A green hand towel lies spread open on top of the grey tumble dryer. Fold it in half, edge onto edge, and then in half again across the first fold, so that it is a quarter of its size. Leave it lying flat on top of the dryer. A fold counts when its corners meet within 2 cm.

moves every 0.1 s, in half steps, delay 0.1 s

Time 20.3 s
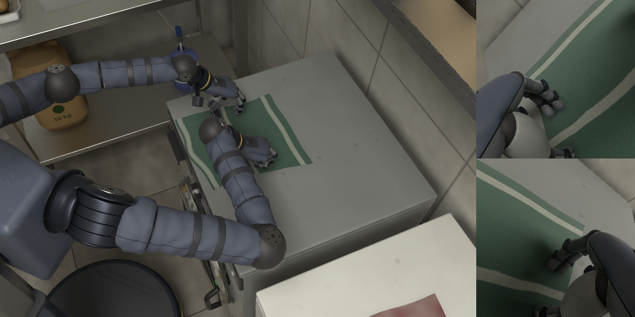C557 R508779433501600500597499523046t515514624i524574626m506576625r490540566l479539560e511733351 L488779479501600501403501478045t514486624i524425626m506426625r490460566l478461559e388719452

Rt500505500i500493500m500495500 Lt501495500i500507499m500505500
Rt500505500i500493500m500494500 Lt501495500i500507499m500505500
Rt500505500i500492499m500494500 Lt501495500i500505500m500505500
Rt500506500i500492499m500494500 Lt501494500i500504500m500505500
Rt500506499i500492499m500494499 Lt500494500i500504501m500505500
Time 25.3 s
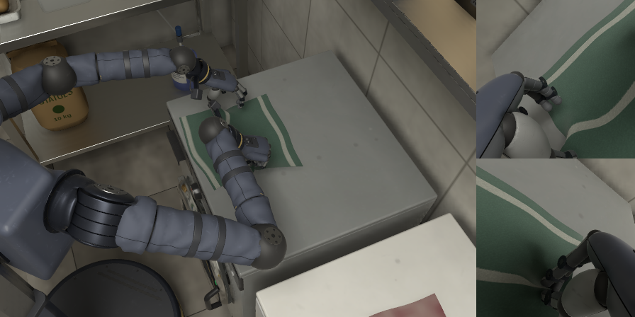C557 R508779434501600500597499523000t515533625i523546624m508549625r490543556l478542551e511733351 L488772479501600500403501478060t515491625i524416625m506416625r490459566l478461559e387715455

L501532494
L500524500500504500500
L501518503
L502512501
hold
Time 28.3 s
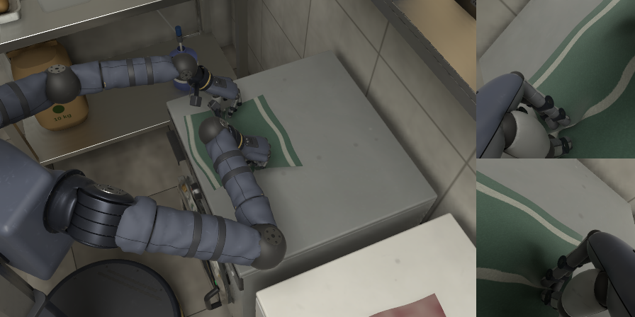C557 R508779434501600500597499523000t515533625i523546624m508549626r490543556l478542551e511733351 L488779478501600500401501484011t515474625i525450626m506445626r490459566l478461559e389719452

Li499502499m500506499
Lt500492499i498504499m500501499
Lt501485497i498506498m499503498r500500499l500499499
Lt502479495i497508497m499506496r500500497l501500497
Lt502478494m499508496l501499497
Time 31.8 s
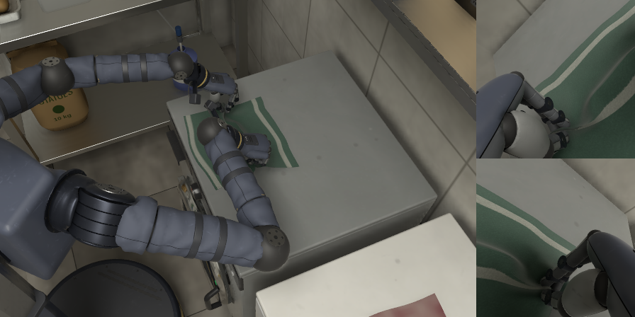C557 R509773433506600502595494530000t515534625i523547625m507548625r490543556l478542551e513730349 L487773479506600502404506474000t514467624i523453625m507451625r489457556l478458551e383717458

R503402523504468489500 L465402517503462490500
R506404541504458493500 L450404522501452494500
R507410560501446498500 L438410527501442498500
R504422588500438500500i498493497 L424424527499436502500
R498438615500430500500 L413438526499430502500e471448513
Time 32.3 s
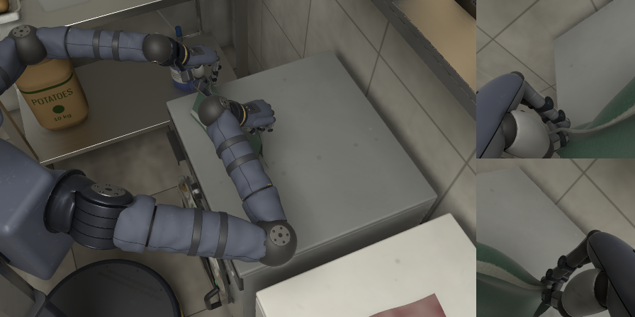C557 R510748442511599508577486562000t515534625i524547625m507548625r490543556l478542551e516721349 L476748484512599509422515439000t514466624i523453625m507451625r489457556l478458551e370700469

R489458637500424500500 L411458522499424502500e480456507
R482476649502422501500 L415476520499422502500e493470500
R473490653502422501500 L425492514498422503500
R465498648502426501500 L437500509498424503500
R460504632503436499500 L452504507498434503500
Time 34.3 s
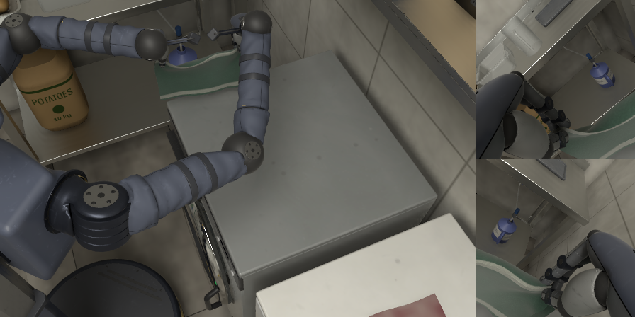C557 R498738504497599514477486596000t515535625i525547625m507548625r490543556l478542551e500720400 L444738491497599514523514404000t514466624i523453625m507451625r489457556l478458551e371693468

hold
hold
hold
hold
hold
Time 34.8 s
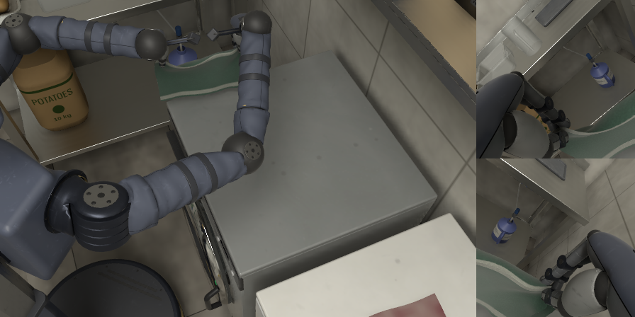C557 R498738504497599514477486596000t515535625i525547625m507548625r490543556l478542551e500720400 L444738491497599514523514404000t514466624i523453625m507451625r489457556l478458551e371693468

hold
hold
hold
hold
hold
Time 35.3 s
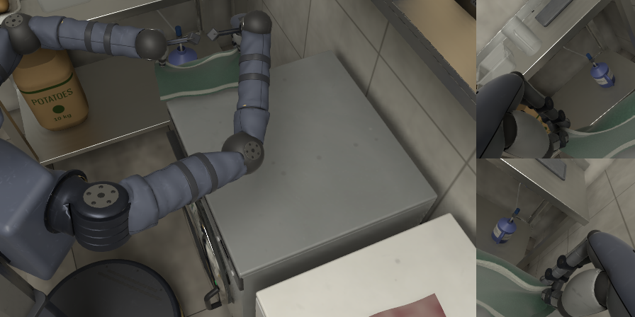C557 R498738504497599514477486596000t515535625i525547625m507548625r490543556l478542551e500720400 L444738491497599514523514404000t514466624i523453625m507451625r489457556l478458551e371693468

hold
hold
hold
hold
hold
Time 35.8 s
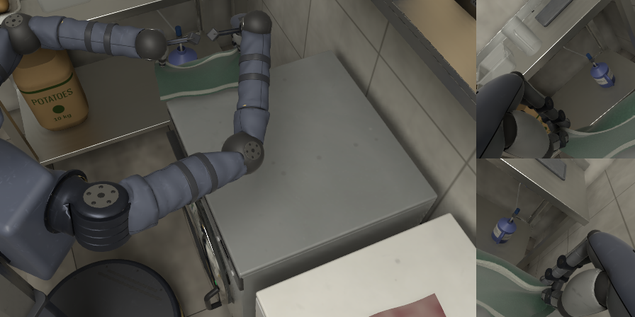C557 R498738504497599514477486596000t515535625i525547625m507548625r490543556l478542551e500720400 L444738491497599514523514404000t514466624i523453625m507451625r489457556l478458551e371693468

hold
hold
hold
hold
hold
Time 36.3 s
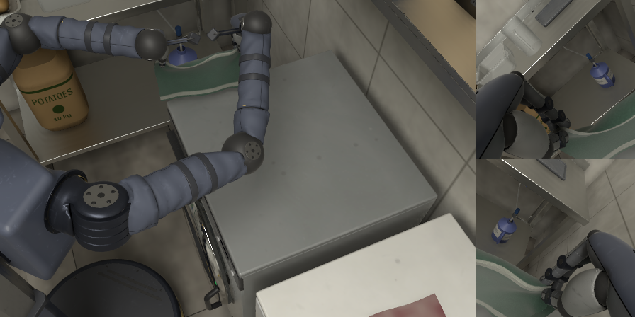C557 R498738504497599514477486596000t515535625i525547625m507548625r490543556l478542551e500720400 L444738491497599514523514404000t514466624i523453625m507451625r489457556l478458551e371693468

hold
hold
hold
hold
hold
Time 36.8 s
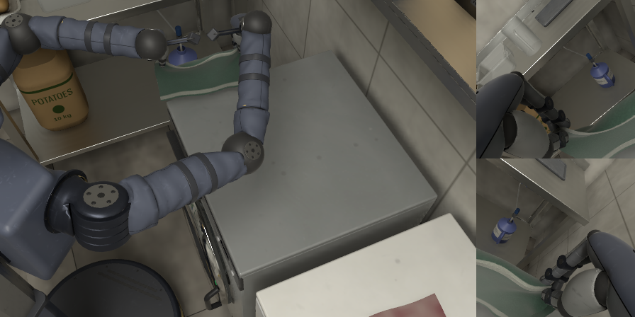C557 R498738504497599514477486596000t515535625i525547625m507548625r490543556l478542551e500720400 L444738491497599514523514404000t514466624i523453625m507451625r489457556l478458551e371693468

hold
hold
hold
hold
hold
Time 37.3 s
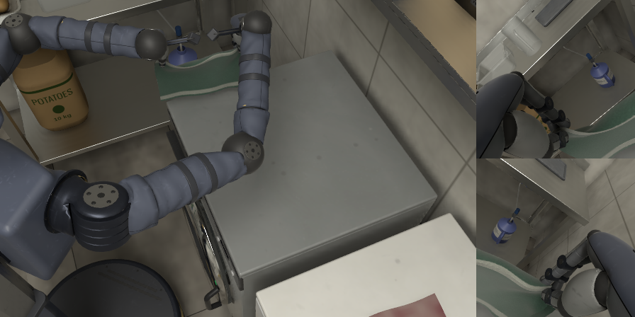C557 R498738504497599514477486596000t515535625i525547625m507548625r490543556l478542551e500720400 L444738491497599514523514404000t514466624i523453625m507451625r489457556l478458551e371693468

hold
hold
hold
hold
R501528498508500502500 L499528497506500501500e505508499
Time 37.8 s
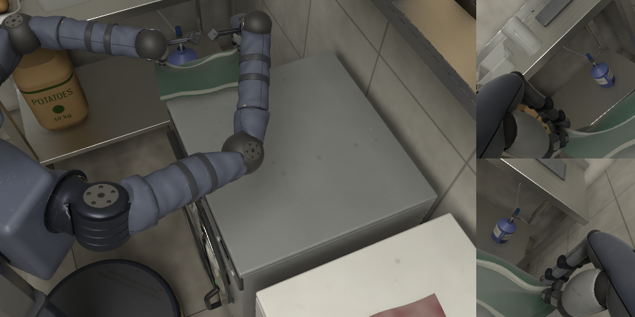C557 R498738504497599514477486596000t515535625i525547625m507548625r490543556l478542551e500720400 L444738491497599514523514404000t514466624i523453625m507451625r489457556l478458551e371693468

R502554492514500504500 L502554492515500502500e512522495
R507554476517500503500 L507552476517500503500e519524490
R512538459514500504500 L511536458514500504500e524520486
R515532435508500502500 L513532434e532522481
R516534417 L516536417e535524476
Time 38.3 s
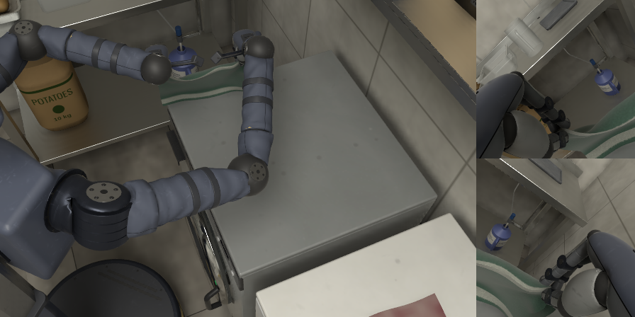C557 R499748499494597524478475594000t515535625i525547625m507548625r490543556l478542551e504729389 L445748487494597524522525406000t514466624i523453625m507451625r489457556l478458551e375697466

R518548409496500500500 L520548410496500500500e537534473
R523560409491500499500 L523560409491500499500e540546468
R521572413489500498500 L521572413489500498500e531570467
R519574416488500497500e515496423 L518574418488500497500e527574465
R516572424488498497500 L514572425488500497500e523564465
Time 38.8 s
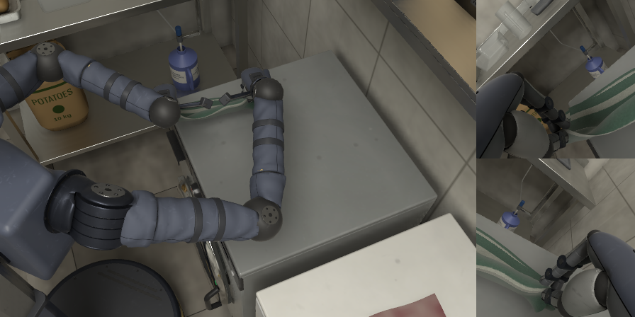C557 R504763475495598521478479595000t515535625i525547625m507548625r490543556l478542551e510734365 L451763463495598520522521405000t514466624i523453625m507451625r489457556l478458551e385710458

R515564435489498498500 L513562434490500497500e517564463
R511546453 L512544451e514550469
R506526469i496494497m498494497 L508526470i498506497m499506497
Rt501507498i499503501m499504500r500499502l500499501 L503510488t502495498i501497501m499496500r500501502l500501501
R500502496t500489500i502520503m500520502r500499504l501498505 Lt501512500i503477503m500484501r500501503l501501502
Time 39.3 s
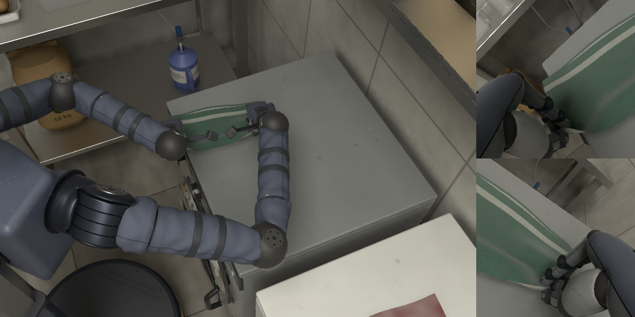C557 R508777460497599514477485596000t515535625i525547625m507548625r490543556l478542551e512732351 L455778447497599514523514404000t514466624i523453624m507451625r489457556l478458551e390724449

R500498500t500475500i500534501m500531501r500496507l501498508 L498496499t501523501i502468502m501466501r500502508l501502507
R500496500t500472500i500531500m500532500r500498508 Lt500525501i502470500m500471501l501501505
R500494500t500481499i499516498 L499494502t500516500i498485498m499480499l500501503
R500492500t500493499i499508498m500509499l500500502 L499492502i498491498m499493499r500501503l500500502
R499488502498500499500m500502500 L500488500498500499500i498495499r500500502
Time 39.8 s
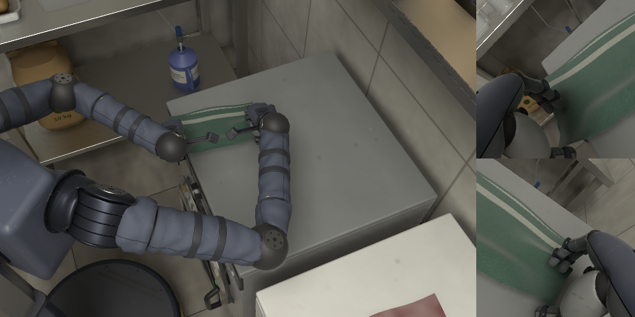C557 R508777459497599514477486596056t515510625i524581626m506583626r490540565l479539559e512732351 L455777447497599514522514404054t515488624i525421626m507418626r490459564l478460557e390723449

R499482502496500500500i499503500r500500501 L500484500496500500500r500500502
R497472501494500499500 L499472502494500499500l501500501e496480511
R497462501490498497500 L498462503493502496500e491470520
R499460502492488498500 L489458515503518490500
R500466500494476499500 L479460527518536485500
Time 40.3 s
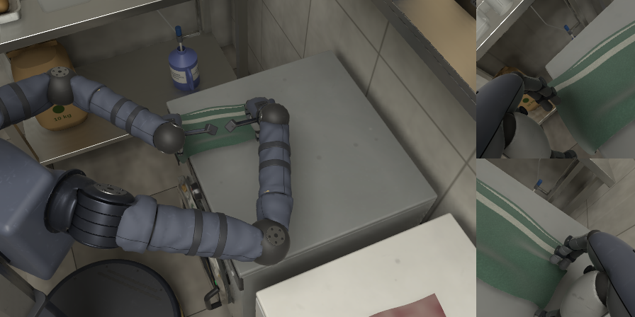C557 R508771459498600509476491597061t515509624i523584626m506585625r490540566l479539560e513730353 L455771447499600510522510403060t515491624i523416625m507416625r490459566l479460559e389719452

R498472499497474498500 L469464537525546480500e424490562
R497476498497478498500 L463468543529550478500e403510564
R498478496497480498500 L457476547530552476500e386500565
R498478496497480498500 L453482549530554476500
R499480495497482498500 L449488551530554476500
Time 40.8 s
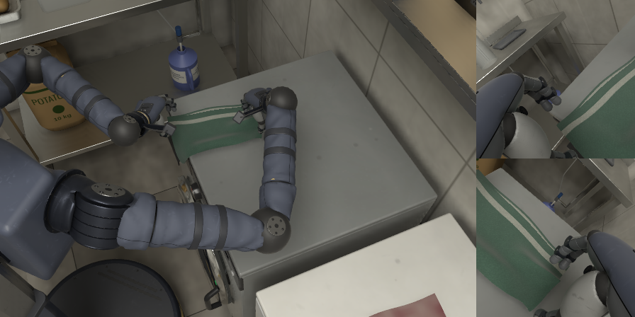C557 R508763458498600505456495590061t515509624i523584626m506585625r490540566l479539560e514728358 L447761458525593527484532406060t515491624i523416625m507416625r490459566l479460559e367716468

R498482492498482499500 L446496549529554478500
R497482489498480499500 L445504547527554477500e352480523
R498482487497480498500 L446510545528552475500e357490507
R498486487497482498500 L447520539527550477500e372504493
R498490487498484499500 L452530530526546478500e390524482
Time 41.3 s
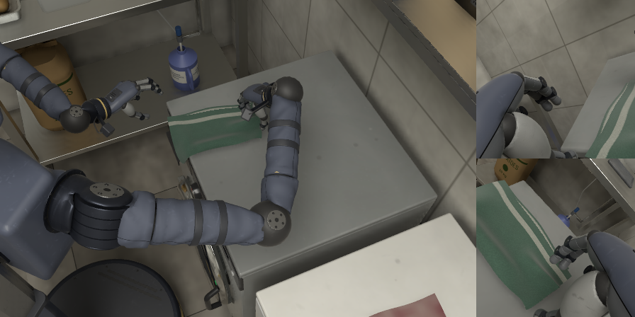C557 R507758456499600502440498580061t515509624i523584626m506585625r490540566l479539560e514726361 L435759471559575530454562437060t515491624i523416625m507416625r490459566l479460559e328710477

R499492490498486499500 L467536513523542481500e423532481
R499494490497490501500 L483538493518536485500
R500498493497494501500 L496528486512524491500
L501512494505510496500
hold
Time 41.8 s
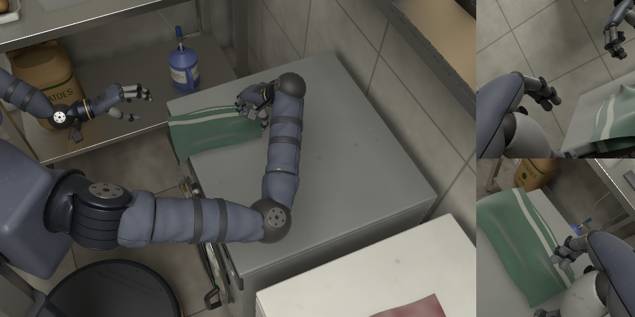C557 R507756453500600500432500573061t515509624i523584626m506585625r490540566l479539560e514725362 L427767473577560519447578467060t515491624i523416625m507416625r490459566l479460559e311717473

L500498500501500498500
hold
L500500500500500500500
R500506516495506497500
R501514538489512491500
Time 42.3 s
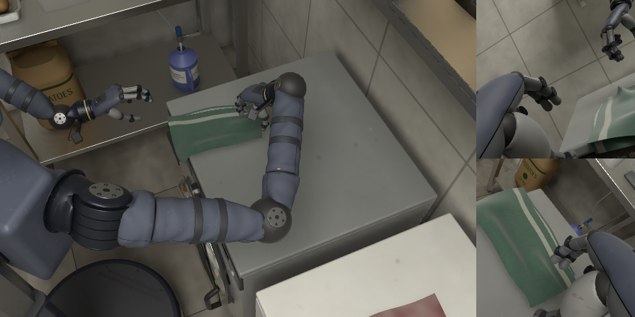C557 R507756453500600500431500573061t515509624i523584626m506585625r490540566l479539560e514725362 L428767472579559518448580470060t515491624i523416625m507416625r490459566l479460559e311718473

R503522555485518489500
R503528559482522487500
R503536555482522487500
R504542549482520487500
R504546537483520485500
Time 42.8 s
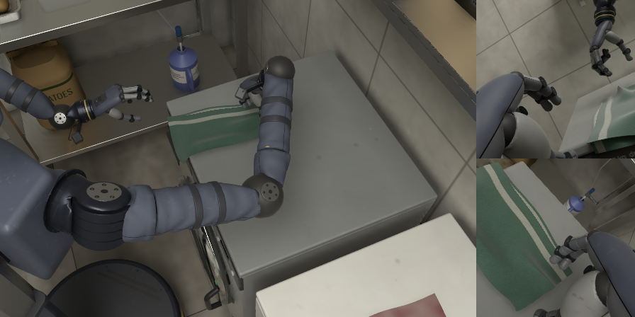C557 R508763466508599485445517582061t515509624i523584626m506585625r490540566l479539560e510726379 L428767472579559518448580470060t515491624i523416625m507416625r490459566l479460559e311718473

R502548524485518486500
R499544513491512492500
R498534508498506496500
R496522502
R496512502
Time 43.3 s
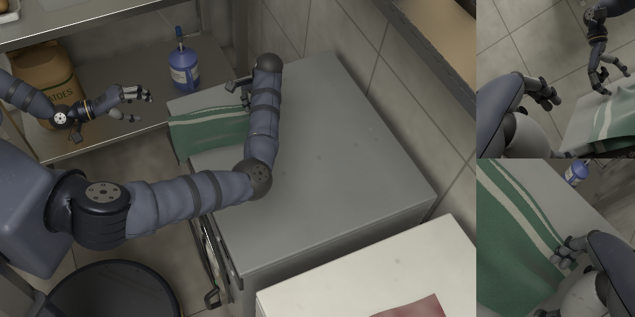C557 R508774472513595472458531585061t515509624i523584626m506585625r490540566l479539560e505728388 L428767472579559518448580470060t515491624i523416625m507416625r490459566l479460559e311718473

R494504506
R492502509
R488500512
R488502512
R492502509
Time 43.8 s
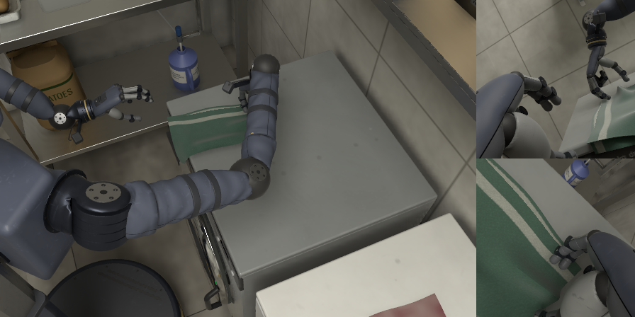C557 R507776474513595472459531586061t515509624i523584626m506585625r490540566l479539560e504729390 L428767472579559518448580470060t515491624i523416625m507416625r490459566l479460559e311718473

R496502507
R498504508i500501500
R497504512
R496502514i501503500
R496502514
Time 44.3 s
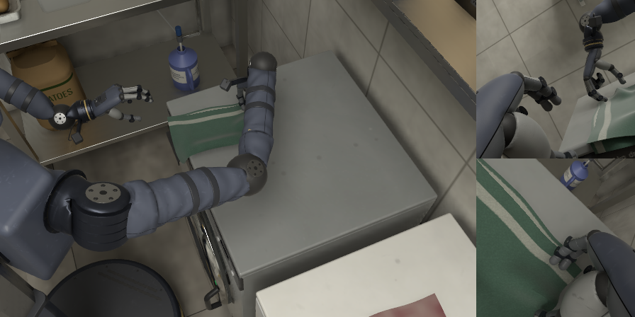C557 R505777476513595473458530586059t515509624i523582625m506584625r490540566l479539560e502729392 L428767472579559518448580470060t515491624i523416625m507416625r490459566l479460559e311718473

R497500512
R499494506i500504500
R500484500i500504500
R501470498i500501500
R501452491505494503500i500499500
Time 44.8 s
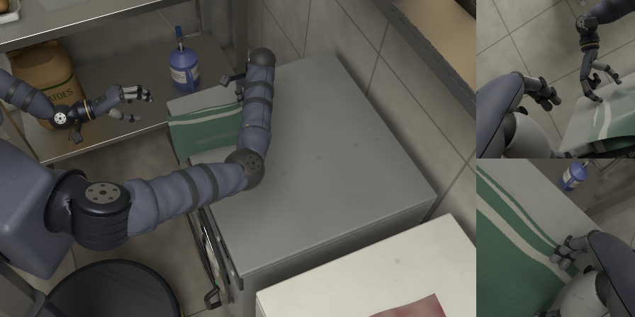C557 R505775479513595472458531586061t515509624i524586626m507584625r490540566l479539560e501728395 L428767472579559518448580470060t515491624i523416625m507416625r490459566l479460559e311718473

R501436478511486509500
R506436457516480512500e537486445
R507448440518478513500i500499500
R507462428518478513500
R506474422518480513500
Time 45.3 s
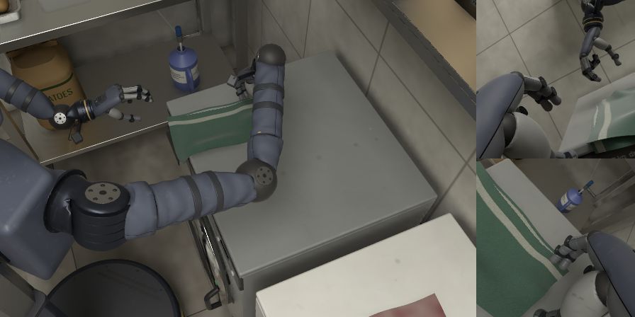C557 R505762472510598483447520583061t515509624i524585626m506584625r490540566l479539560e508725383 L428767472579559518448580470060t515491624i523416625m507416625r490459566l479460559e311718473

R507484425515480514500
R506490434514482513500
R505496456509488508500
R502500480
L499500502
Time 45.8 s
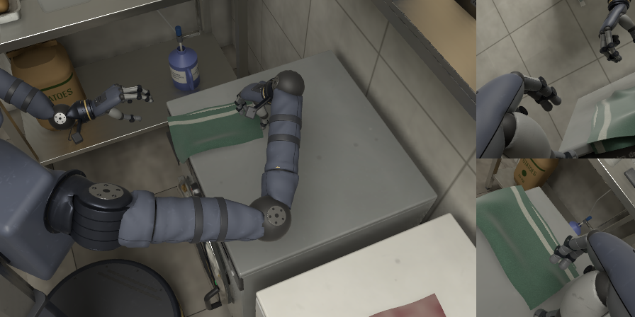C557 R507756453501600500432501573061t515509624i524584626m506584625r490540566l479539560e514725363 L428767472579559518448580470060t515491624i523416625m507416625r490459566l479460559e311718473

R499500502499500502500
hold
hold
R481498496500492493500 L500500496
R454492492499480481500 L502500492
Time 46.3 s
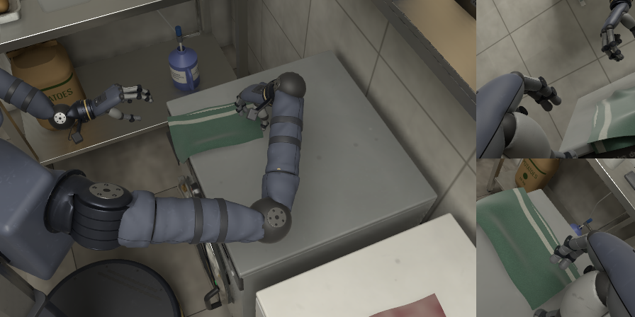C557 R507756453500600500431500573061t515509624i524584626m506584625r490540566l479539560e514725362 L428767472579559518448580470060t515491624i523416625m507416625r490459566l479460559e311718473

R425490489501468470500 L503500490500498500500
R409496486501460463500 L503500490
R402502482500456461500 L502500489500498500500
R400506481500456461500 L503500490500498500500
R400508481500456461500 L504500489500498500500
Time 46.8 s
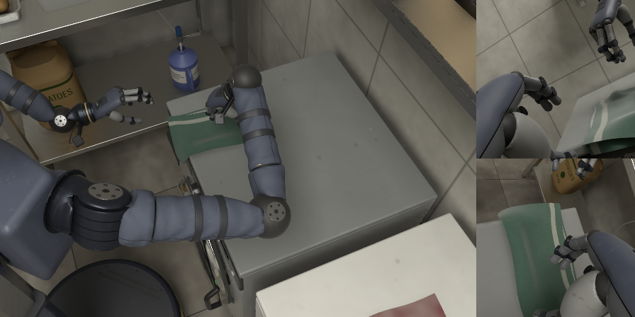C557 R488755450528596505415522548061t515509624i524584626m506584625r490540566l479539560e514725366 L429767470578559519448580469060t515491624i523416625m507416625r490459566l479460559e312719473

R402510482500456461500 L504500489500498500500
R402514482500456461500 L504498489500498500500
R402516482498456460500 L503500490500498500500
R403520480497456461500 L503500490500498500500
R404524481499456462500e457494586 L504500489500498500500
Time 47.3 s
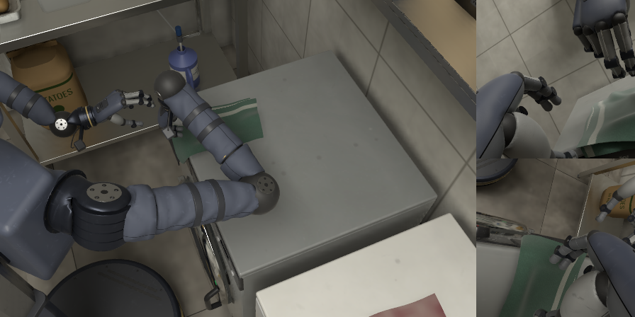C557 R462758445557579523418556512061t515509624i524584626m506584625r490540566l479539560e507728382 L430767467578559521449580468060t515491624i523416625m507416625r490459566l479460559e314720473

R412534481500456461500e460470588 L504500489500498500500
R421548481500456461500i500501500m500501500e453464588 L503500490500498500500
R453566489500468468500t500498501i500503500m500503500e463480559 L518524497502498497500e526522499
R498580499502486480500e486508513 L542558508503498490500e555550493
R526584506502496489500t500498500 L549580512503500490500e559564486
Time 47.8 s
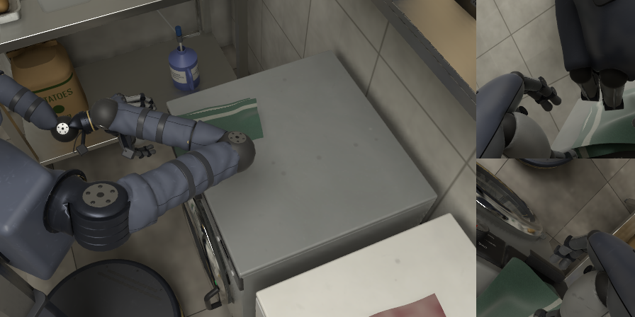C557 R441768442568555548444582485062t515508624i524585626m507585625r490540566l479539560e495723405 L432769465578558523450580468060t515491624i523416625m507416625r490459566l479460559e317723473

R532578505500500496500 L541582510501500494500e551560481
R537554508501500498500 L534558508e544542484
R549524515 L538526510501500498500e542520492
R562506517 L546506513e541508496
R566500518t500502500m500499500 L550500513t500498500i500501500m500501500e541504496
